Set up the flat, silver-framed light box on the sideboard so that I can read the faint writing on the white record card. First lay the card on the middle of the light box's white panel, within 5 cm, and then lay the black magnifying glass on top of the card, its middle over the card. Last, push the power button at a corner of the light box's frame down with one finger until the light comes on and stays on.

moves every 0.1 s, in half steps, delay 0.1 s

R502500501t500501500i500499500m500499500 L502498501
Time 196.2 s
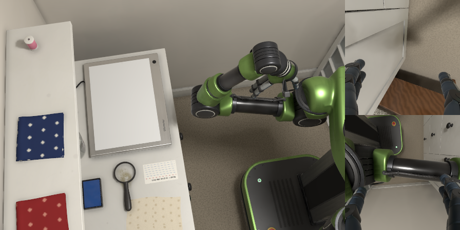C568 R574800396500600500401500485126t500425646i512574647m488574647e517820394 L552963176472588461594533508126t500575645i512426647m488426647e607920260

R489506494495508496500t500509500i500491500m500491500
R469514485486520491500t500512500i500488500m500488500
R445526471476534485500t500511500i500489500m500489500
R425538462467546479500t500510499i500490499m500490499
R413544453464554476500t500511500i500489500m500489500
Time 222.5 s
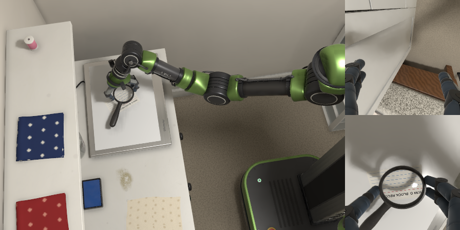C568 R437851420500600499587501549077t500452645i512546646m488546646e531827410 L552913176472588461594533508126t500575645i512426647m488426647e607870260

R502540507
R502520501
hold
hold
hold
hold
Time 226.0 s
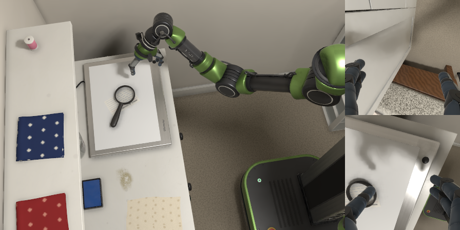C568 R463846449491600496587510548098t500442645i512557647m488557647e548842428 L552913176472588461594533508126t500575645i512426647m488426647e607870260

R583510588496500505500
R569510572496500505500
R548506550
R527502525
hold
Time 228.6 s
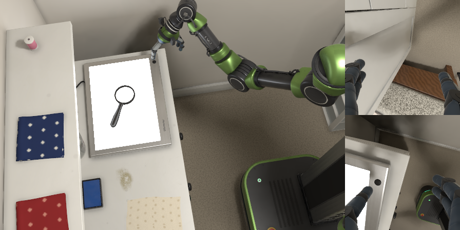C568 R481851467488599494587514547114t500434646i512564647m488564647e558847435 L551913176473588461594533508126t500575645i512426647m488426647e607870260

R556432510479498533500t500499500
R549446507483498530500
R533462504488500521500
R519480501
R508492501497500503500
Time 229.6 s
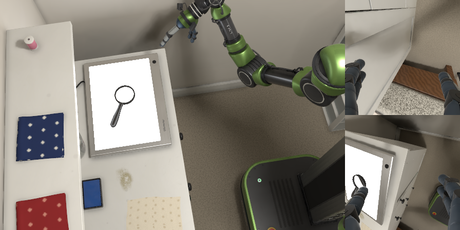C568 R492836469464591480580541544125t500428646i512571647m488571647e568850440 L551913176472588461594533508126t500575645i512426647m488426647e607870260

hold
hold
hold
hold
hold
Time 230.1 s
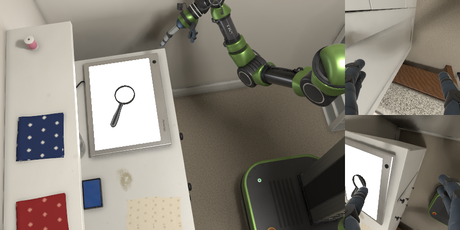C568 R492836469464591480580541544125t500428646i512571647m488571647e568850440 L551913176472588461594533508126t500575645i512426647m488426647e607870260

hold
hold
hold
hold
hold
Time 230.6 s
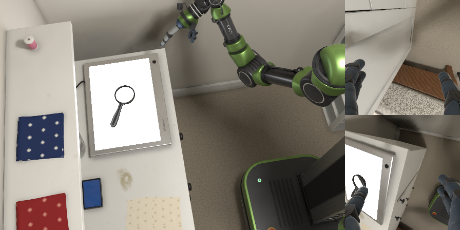C568 R492836469464591480580541544125t500428646i512571647m488571647e568850440 L551913176472588461594533508126t500575645i512426647m488426647e607870260

done
